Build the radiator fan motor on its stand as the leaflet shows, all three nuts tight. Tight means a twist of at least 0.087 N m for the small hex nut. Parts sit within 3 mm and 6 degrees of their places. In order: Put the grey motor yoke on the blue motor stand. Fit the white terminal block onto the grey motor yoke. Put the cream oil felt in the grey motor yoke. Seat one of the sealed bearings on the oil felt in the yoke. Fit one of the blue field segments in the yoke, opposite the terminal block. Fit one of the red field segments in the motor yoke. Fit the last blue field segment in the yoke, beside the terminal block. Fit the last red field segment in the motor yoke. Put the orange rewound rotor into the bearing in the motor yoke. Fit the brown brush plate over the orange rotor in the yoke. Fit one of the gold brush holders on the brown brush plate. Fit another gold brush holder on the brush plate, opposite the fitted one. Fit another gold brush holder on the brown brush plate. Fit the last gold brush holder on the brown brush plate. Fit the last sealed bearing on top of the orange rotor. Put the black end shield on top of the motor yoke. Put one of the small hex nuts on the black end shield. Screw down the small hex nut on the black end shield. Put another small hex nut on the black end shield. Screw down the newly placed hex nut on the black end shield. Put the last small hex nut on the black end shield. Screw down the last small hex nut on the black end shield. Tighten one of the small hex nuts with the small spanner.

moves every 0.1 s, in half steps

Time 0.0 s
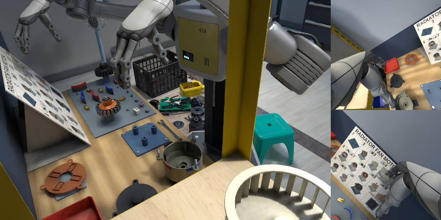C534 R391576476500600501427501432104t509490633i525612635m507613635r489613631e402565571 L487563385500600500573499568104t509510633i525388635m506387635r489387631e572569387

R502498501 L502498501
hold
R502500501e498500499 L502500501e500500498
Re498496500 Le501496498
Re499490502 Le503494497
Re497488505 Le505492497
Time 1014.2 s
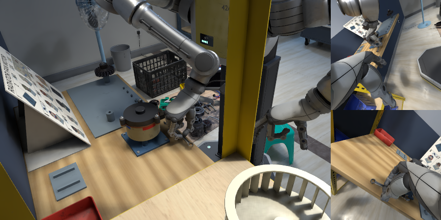C534 R506635411500600501414501448000t518542622i519561624m507547572r489544565e466535459 L571626389500600500595500468104t509510633i526388634m507388635r489457571e666537400

R501492504
hold
R500498502
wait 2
R504494499
R509492494
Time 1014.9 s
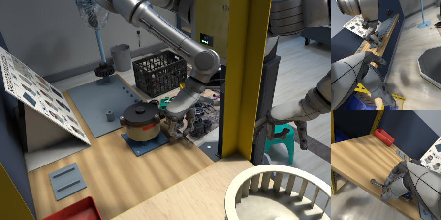C534 R506634411500600501414501448000t518542622i519561624m507547572r489544565e466534459 L571626389500600500595500468104t509510633i526388634m507388635r489457571e666537400

R510490491
R510488491
R510486491
R512486491
R512484491
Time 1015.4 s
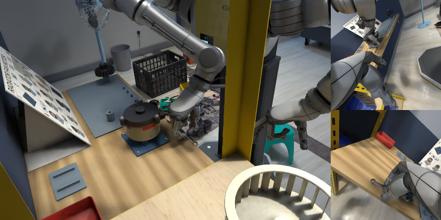C534 R509631408500600501414501448000t518542622i519561624m507547572r489544565e469533458 L571626389500600500595500468104t509510633i526388634m507388635r489457571e666537400

R512484491
R508482492498498500500
R506480492
R507478494498496499500
R505478495496494499500
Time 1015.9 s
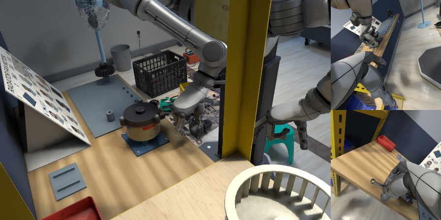C534 R512627405501600500415500447000t518542622i519561624m507547572r489544565e471531458 L571626389500600500595500468104t509510633i526388634m507388635r489457571e666537400

R503476495496494499500
R505474495496494499500
R502472493496492499500
R500470494494492500500
R500470494494494500500
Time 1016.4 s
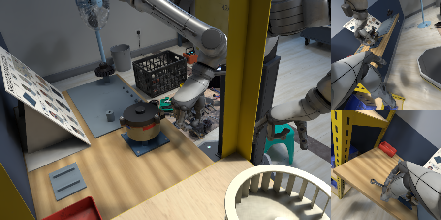C534 R513620402501600496419498441000t518542622i519561624m507547572r489544565e469526460 L571626389500600501595500468104t509510633i526388634m507388635r489457571e666537400

R500472494496494499500
R500476494496494499500
R499478494496492499500
R499480496496492499500
R499484496493492498500
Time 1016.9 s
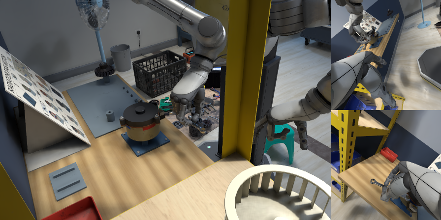C534 R513614400503600492423497436000t518542622i519561624m507547572r489544565e467523463 L571626389500600501595500468104t509510633i526388634m507388635r489457571e666537400

R500486494491488498500
R500486494491486498500
R499486494491488498500
R499488494491490498500
R497492495492490500500
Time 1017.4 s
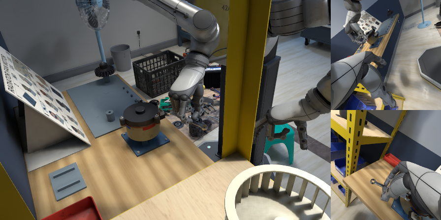C534 R513610397506599485430493428000t518542622i519561624m507547572r489544565e464521466 L571626389500600500595500468104t509510633i526388634m507388635r489457571e666537400

R495496497494490500500
R491498498
R489502497
R487504497
R485506498
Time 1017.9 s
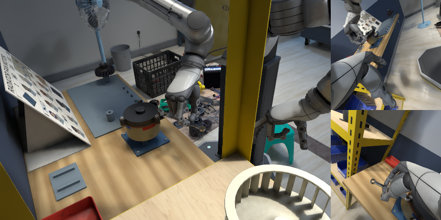C534 R510611395507598482434491426000t518542622i519561624m507547572r489544565e461522467 L571626389500600500595500468104t509510633i526388634m507388635r489457571e666537400

hold
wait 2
R500498502
hold
R499498502
R497500503
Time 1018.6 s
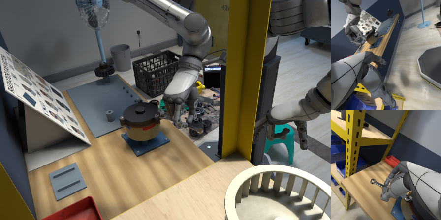C534 R509611395507598482434491426000t518542622i519561624m507547572r489544565e460523467 L571626389500600500595500468104t509510633i526388634m507388635r489457571e666537400

R497500503
R497500503
R495500503
R495500503
R497500505
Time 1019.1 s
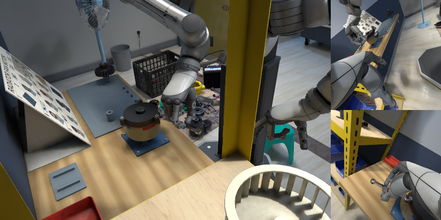C534 R508612395507598482434491426000t518542622i519561624m507547572r489544565e459523468 L571626389500600500595500468104t509510633i526388634m507388635r489457571e666537400

R497500505
R497498503
R499498502
hold
hold
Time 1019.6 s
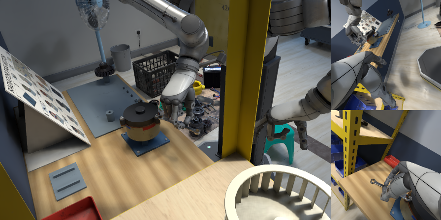C534 R507612395507598482434491426000t518542622i519561624m507547572r489544565e459523468 L571626389500600500595500468104t509510633i526388634m507388635r489457571e666537400

hold
hold
R499498502501500498500
R499498504503500495500
R499498504503500497500
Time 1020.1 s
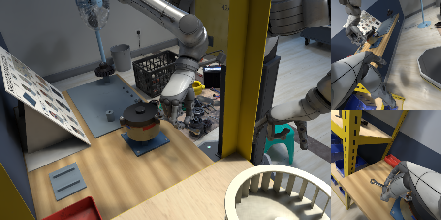C534 R507612395508598483434493426000t518542622i519561624m507547572r489544565e458523468 L571626389500600500595500468104t509510633i526388634m507388635r489457571e666537400

R497498505
hold
R501498504
hold
R500498502
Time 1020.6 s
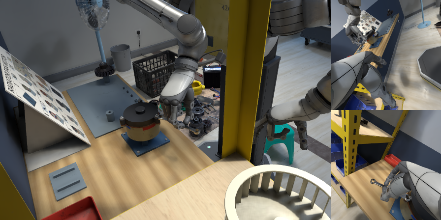C534 R507612395509598484433494426000t518542622i519561624m507547572r489544565e458523469 L571626389500600500595500468104t509510633i526388634m507388635r489457571e666537400

hold
hold
hold
hold
hold
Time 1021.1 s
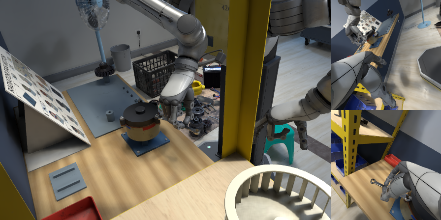C534 R507612395509598484433494426000t518542622i519561624m507547572r489544565e458523469 L571626389500600500595500468104t509510633i526388634m507388635r489457571e666537400

R499498504
hold
R497498503
hold
R499498504
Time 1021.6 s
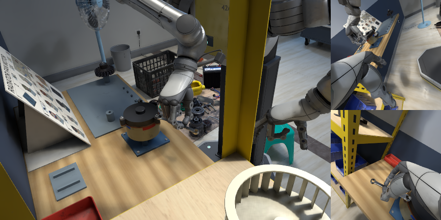C534 R506612395509598484433494426000t518542622i519561624m507547572r489544565e458523469 L571626389500600500595500468104t509510633i526388634m507388635r489457571e666537400

hold
hold
hold
hold
hold
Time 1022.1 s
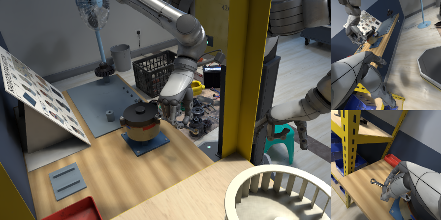C534 R506612395509598484434494426000t518542622i519561623m507547572r489544565e458523469 L571626389500600500595500468104t509510633i526388634m507388635r489457571e666537400

hold
hold
hold
R499500504
R497500505
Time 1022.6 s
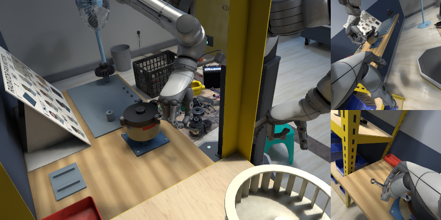C534 R506613395508598484434494426000t518542622i519561623m507547572r489544565e457523469 L571626389500600500595500468104t509510633i526388634m507388635r489457571e666537400

hold
R497498503
R495498503
hold
hold
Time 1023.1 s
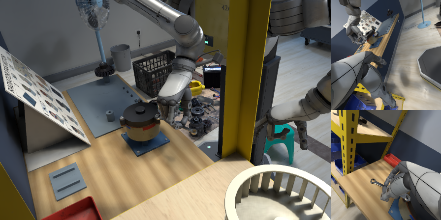C534 R505613396508598484434494426000t518542622i519561623m507547572r489544565e457524469 L571626389500600500595500468104t509510633i526388634m507388635r489457571e666537400

R497498503
hold
R497498505
R498498507
hold
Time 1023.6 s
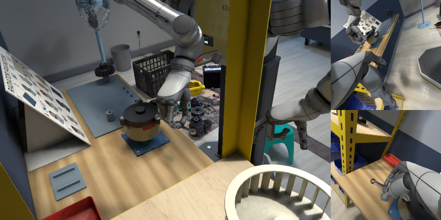C534 R505613396508598484434494426000t518542622i519561623m507547572r489544565e456523470 L571626389500600500595500468104t509510633i526388634m507388635r489457571e666537400

hold
hold
hold
hold
hold
hold
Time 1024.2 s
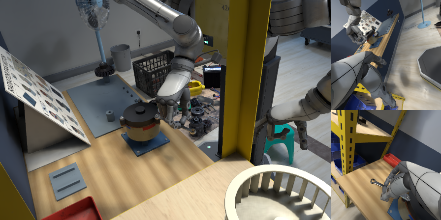C534 R505613396508598484434494426000t518542622i519561623m507547572r489544565e456523470 L571626389500600500595500468104t509510633i526388634m507388635r489457571e666537400

hold
R499500502500502498500
R498500500500504498500
R496498501500506500500
R496496501500506500500t500506498i500495498
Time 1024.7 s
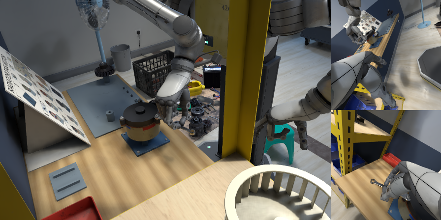C534 R504613396509598484431494428000t518542622i519561623m507547572r489544565e456524470 L571626389500600500595500468104t509510633i526388634m507388635r489457571e666537400

R496498501500506500500t500507498i500494498r500501499
R496498501t501507497i501493497m500501499r500501498
R499498502498502500500
Rt501508496m500501498
Rt501507497i501494497r500500499
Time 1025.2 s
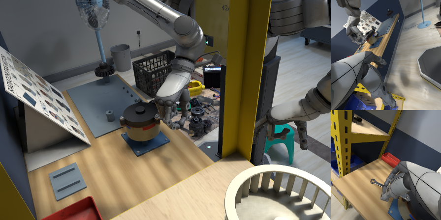C534 R504613395508598484429494430000t518542623i519560623m507548571r489545563e457524469 L571626389500600500595500468104t509510633i526388634m507388635r489457571e666537400

hold
hold
hold
hold
R499498502500502500500
R499498502500504500500
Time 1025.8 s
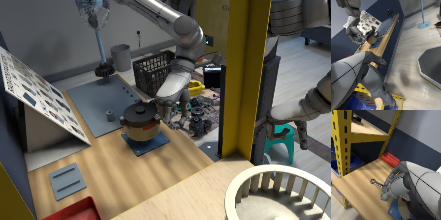C534 R504613395508598484429494430000t518542623i519560623m507548570r489545562e457524469 L571626389500600500595500468104t509510633i526388634m507388635r489457571e666537400

R499498502
R497498503500502500500
R499498502500502500500
hold
hold
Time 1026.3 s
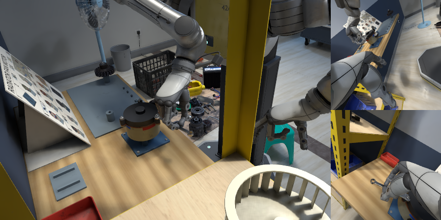C534 R503613395507598484428494431000t518542623i519560623m507548570r489545562e458524469 L571626389500600500595500468104t509510633i526388634m507388635r489457571e666537400

hold
hold
hold
hold
hold
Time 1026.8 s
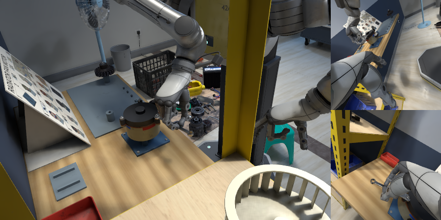C534 R503613395507598484428494431000t518542623i519560623m507548570r489545562e458524469 L571626389500600500595500468104t509510633i526388634m507388635r489457571e666537400

hold
R499498502500502500500
R497498503500504500500
R496498501
R496498501500504498500
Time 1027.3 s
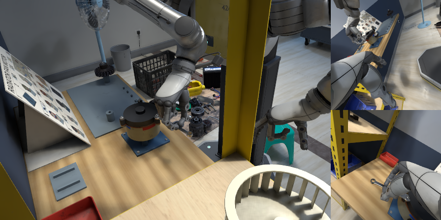C534 R503613394507598484426494433000t518542623i519560623m507548570r489545562e458524468 L571626389500600500595500468104t509510633i526388634m507388635r489457571e666537400

Rt501505498i501496498
Rm500499502r500500501
hold
Rr500499502
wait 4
R499498502498502500500
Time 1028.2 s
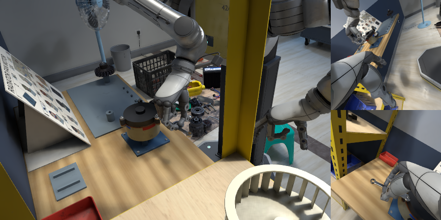C534 R503613394508598484425495434000t518542623i519560623m507547572r489544564e458524468 L571626389500600500595500468104t509510633i526388634m507388635r489457571e666537400

R499498502498504500500
R499498502
R499498502500502500500
hold
hold
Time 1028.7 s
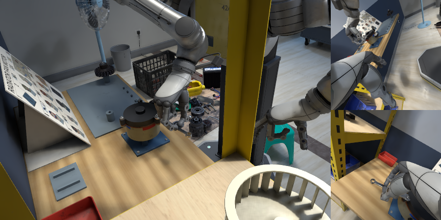C534 R503613394507598483424494436000t518542623i519560623m507547572r489544564e459524468 L571626389500600500595500468104t509510633i526388634m507388635r489457571e666537400

hold
hold
hold
hold
hold
hold
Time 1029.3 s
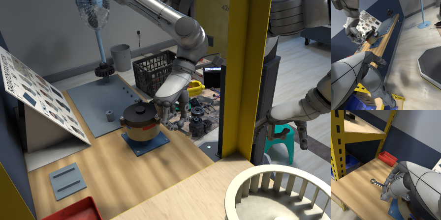C534 R503613394507598483424494436000t518542623i519560623m507547572r489544564e459524468 L571626389500600500595500468104t509510633i526388634m507388635r489457571e666537400

R499498502500502500500
R499498502500504500500
R498500500500504500500
hold
hold
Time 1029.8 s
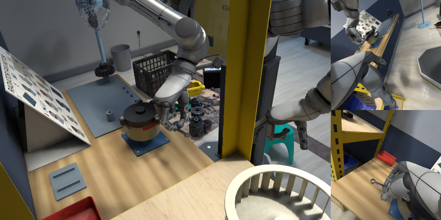C534 R502613394506598483422494437000t518542623i519560623m507547572r489544564e459524467 L571626389500600500595500468104t509510633i526388634m507388635r489457571e666537400

hold
hold
hold
hold
hold
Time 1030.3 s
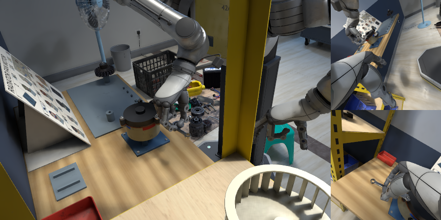C534 R502613394506598483422494437000t518542623i519560623m507547572r489544564e459524467 L571626389500600500595500468104t509510633i526388634m507388635r489457571e666537400

hold
hold
hold
R499498502498502500500
R496498501498504500500t501507497i501494497
R496498501500504500500t501507497m500501499r500501499
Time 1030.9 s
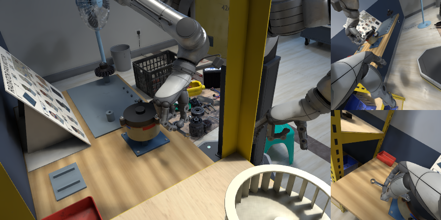C534 R502613393506598483421494439000t518542623i519560623m507547572r489544564e459524467 L571626389500600500595500468104t509510633i526388634m507388635r489457571e666537400

R497498503500504500500
hold
R499498504
hold
hold
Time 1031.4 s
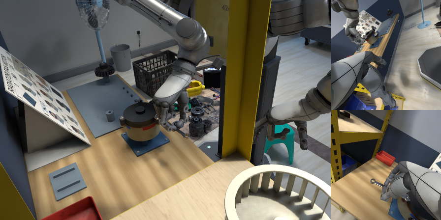C534 R502613393505598483420494440000t518542623i519560623m507548571r489545564e460524467 L571626389500600500595500468104t509510633i526388634m507388635r489457571e666537400

hold
hold
hold
hold
hold
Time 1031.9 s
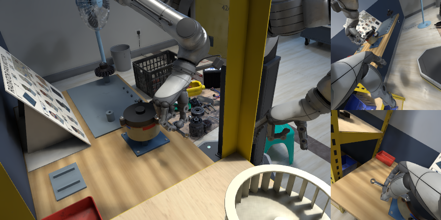C534 R502613393505598483420494440000t518542622i519560623m507548571r489545564e460524467 L571626389500600500595500468104t509510633i526388634m507388635r489457571e666537400

R499498504500502498500
R499498502500504498500
R496498501500506500500
hold
R499498502500502500500
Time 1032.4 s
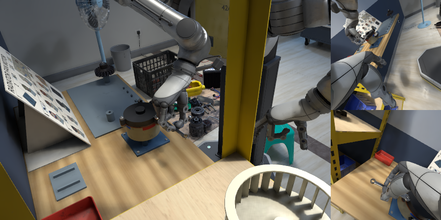C534 R501613393505598483418494442000t518542622i519560623m507548571r489545564e460525466 L571626389500600500595500468104t509510633i526388634m507388635r489457571e666537400

hold
R499498504
hold
hold
hold
hold
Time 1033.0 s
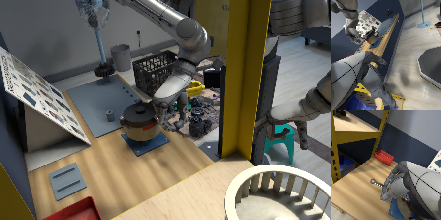C534 R501613393505598483418494443000t518542622i519560623m507548571r489545564e460525466 L571626389500600500595500468104t509510633i526388634m507388635r489457571e666537400

hold
hold
R499498502500502500500
R497498503500504500500
R497498503498504500500
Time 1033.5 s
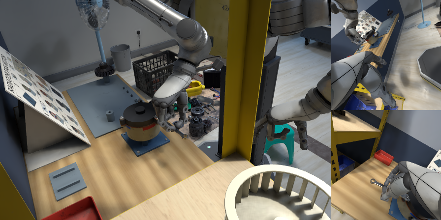C534 R501613393505598483417494444000t518542623i519560623m507548571r489545564e461525466 L571626389500600500595500468104t509510633i526388634m507388635r489457571e666537400

R497498503498504500500
hold
R499498502500502500500t501507497i501493497m500500499r500500499
hold
hold
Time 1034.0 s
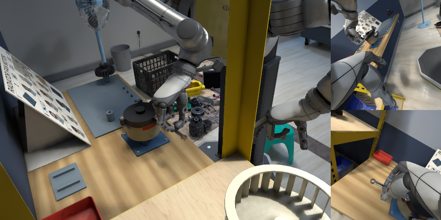C534 R500613392504598483416494446000t518542623i519560623m507548570r489545563e461525466 L571626389500600500595500468104t509510633i526388634m507388635r489457571e666537400

hold
hold
hold
hold
hold
R499498504500502500500
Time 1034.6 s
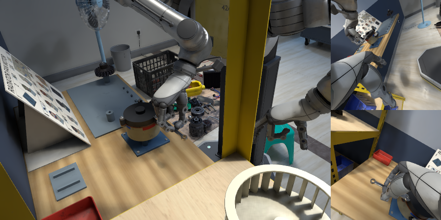C534 R500613392504598483416494446000t518542623i519560623m507548570r489545563e461525466 L571626389500600500595500468104t509510633i526388634m507388635r489457571e666537400

R497498503500504500500
R497498503500504498500
R497498503500504498500
hold
hold
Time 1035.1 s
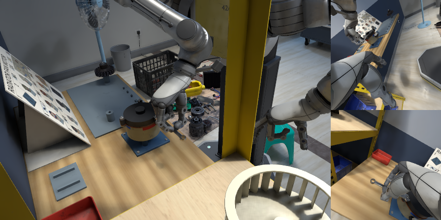C534 R500613392504598483415495448000t518542623i519560623m507548570r489545563e461525465 L571626389500600500595500468104t509510633i526388634m507388635r489457571e666537400

hold
hold
hold
hold
hold
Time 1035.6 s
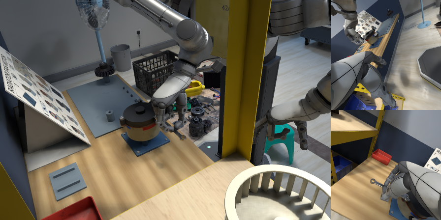C534 R500613392504598483415495448000t518542623i519560623m507548570r489545563e461525465 L571626389500600500595500468104t509510633i526388634m507388635r489457571e666537400

hold
hold
R499498502498504500500
R498500500
R498500500500504500500
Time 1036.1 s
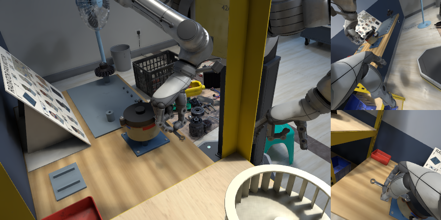C534 R500613392504598482414494450000t518542623i519560623m507548570r489545563e462525465 L571626389500600500595500468104t509510633i526388634m507388635r489457571e666537400

R499498502500504500500t500506498i501495498
R499498502t500505498i501496498m500500501r500500501
R499498502500502500500
Rt500505498m500499502r500499502
hold
